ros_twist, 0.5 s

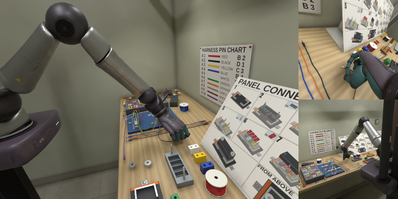R 662 -9 19, 19 12 -97, 51 -86 0, 0, tips 18 37 106, 21 53 108, 7 45 65, -10 42 57, -22 42 52. Base. Camera 482 -495 405, 13 93 -35, 98 -18 -12

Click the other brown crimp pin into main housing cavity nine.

twist: {linear: {x: -0.010, y: 0.006, z: 0.082}, angular: {x: -0.33, y: 0.06, z: 0.15}}
gripper: {position: 0.000}
thumb: {thumb_x: 0.000, thumb_y: 0.000, thumb_z: 0.000}
index: {index_x: 0.000, index_y: 0.000, index_z: 0.000}
middle: {middle_x: 0.000, middle_y: 0.000, middle_z: 0.000}
ring: {ring_x: 0.000, ring_y: 0.000, ring_z: 0.000}
little: {little_x: 0.000, little_y: 0.000, little_z: 0.000}
cmd_vel: {linear: {x: 0.000, y: 0.000}, angular: {z: 0.000}}
